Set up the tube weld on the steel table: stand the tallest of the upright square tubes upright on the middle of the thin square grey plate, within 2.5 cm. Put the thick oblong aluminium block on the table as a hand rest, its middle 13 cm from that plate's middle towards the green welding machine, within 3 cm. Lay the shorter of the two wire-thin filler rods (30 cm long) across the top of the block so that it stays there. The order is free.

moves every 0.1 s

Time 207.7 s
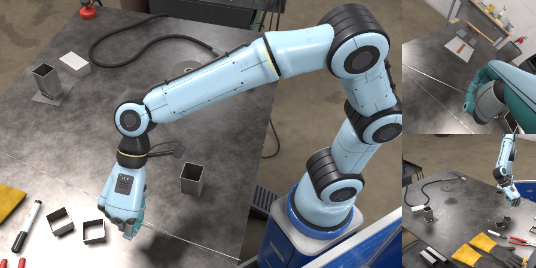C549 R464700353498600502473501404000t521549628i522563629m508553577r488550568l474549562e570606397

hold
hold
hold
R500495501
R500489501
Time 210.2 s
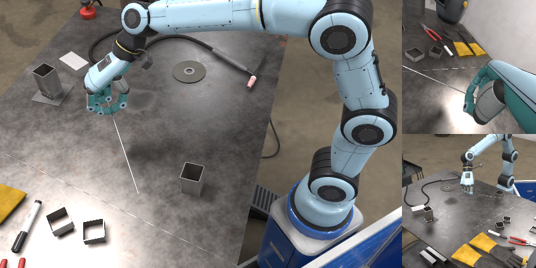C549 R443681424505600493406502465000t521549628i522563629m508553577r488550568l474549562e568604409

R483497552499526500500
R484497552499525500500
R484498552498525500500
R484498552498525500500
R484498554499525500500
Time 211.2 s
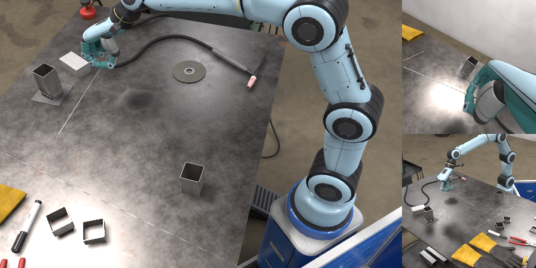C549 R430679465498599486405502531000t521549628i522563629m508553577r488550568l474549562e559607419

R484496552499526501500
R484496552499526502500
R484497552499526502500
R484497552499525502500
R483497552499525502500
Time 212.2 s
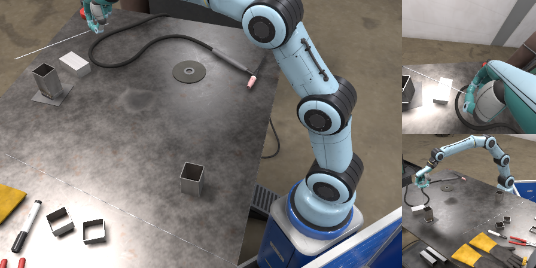C549 R417677510484598487446502584000t521549628i522563629m508553577r488550568l474549562e540617434

R487542538500510501500
R491555523
R495558511
R497554504
R498542501
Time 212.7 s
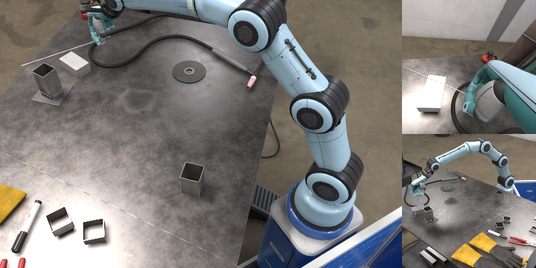C549 R414697518482598488452502588000t521549628i522563629m508553577r488550568l474549562e533624441

R499529499
R500517499
R500508499
hold
hold
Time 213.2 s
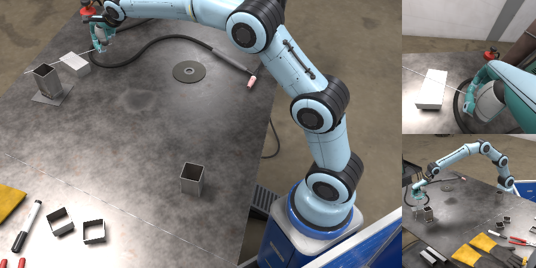C549 R414703518482598488452502588000t521549628i522563629m508553577r488550568l474549562e533625441

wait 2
R501502500
R501505500i501496498
R501507500
R501508501
R501508501
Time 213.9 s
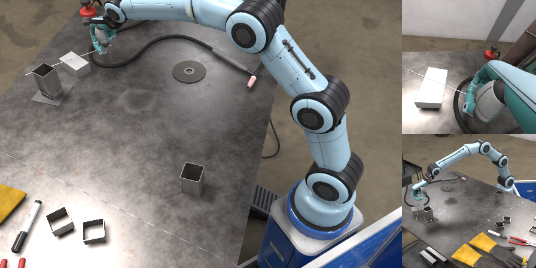C549 R414705518482598488452502588000t521549628i523563629m508553577r488550568l474549562e532626441

R501507501
R500505500
hold
hold
hold
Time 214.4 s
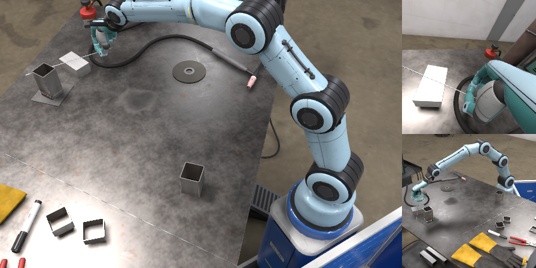C549 R414706518482598488452502588000t521549628i523563629m508553577r488550568l474549562e532626441

Rt500502499i500497498
R500499500t500501500i500499500
R500498500t500499500i500501500
hold
R500498500t500498500i500502500
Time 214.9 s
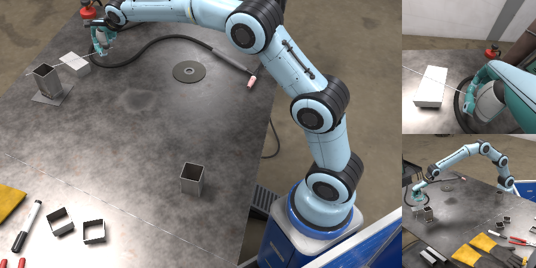C549 R414706518482598488452502588000t521549628i523563630m508553577r488550568l474549562e532626441

R500497500t500497500i500503500m500500502r500499502l500499501
R500494500t500494500i499506500m500499506l500499502
R500488500t500491500i499509500m500500507r500498507l501498506
R501478500t500489501i498510500m499500507r500499506
R501466500t499488502i498511500m500500503
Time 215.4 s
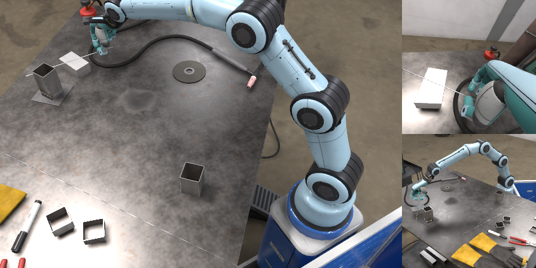C549 R414703518482598488452502588006t521539628i522573630m508552584r488548574l475547567e533625441

R501453500t499489501i498511500m500500503r500500502l500500502
R501444499t499491499i499509500m500500502r500500503l500500502
R501442499m500500503l500500502
R501448498l500500502
R501460499r500500501
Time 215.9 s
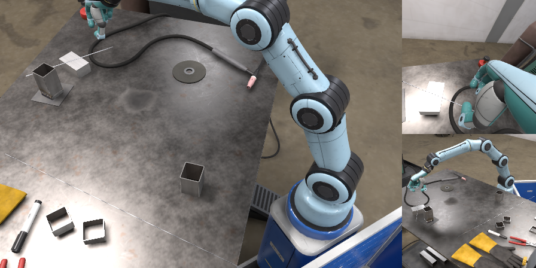C549 R415685518482598488452502588024t520527628i520585630m508552588r488548578l474546570e535622440

R500473500
R500485500
hold
hold
R500498500
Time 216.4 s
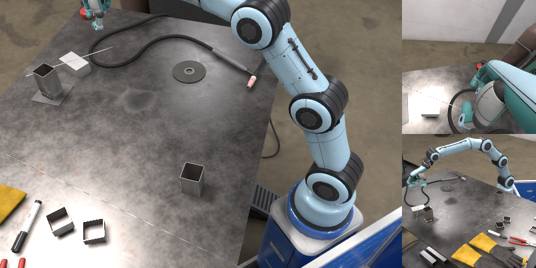C549 R415677518482598488452502588024t519527628i520585630m508552588r488548579l474546571e535621440

hold
hold
hold
hold
hold
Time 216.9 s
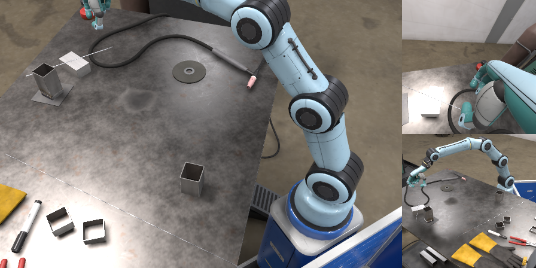C549 R415676518482598488452502588024t519527628i520585630m508552588r488548579l474546571e535622440

hold
hold
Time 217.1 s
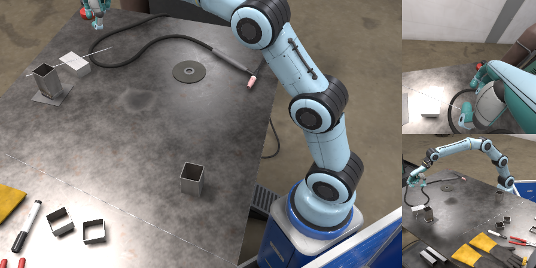C549 R415676518482598488452502588024t519527628i520585630m508552588r488548579l474546571e535622440

hold
hold
hold
hold
hold
hold
hold
R500500500
done
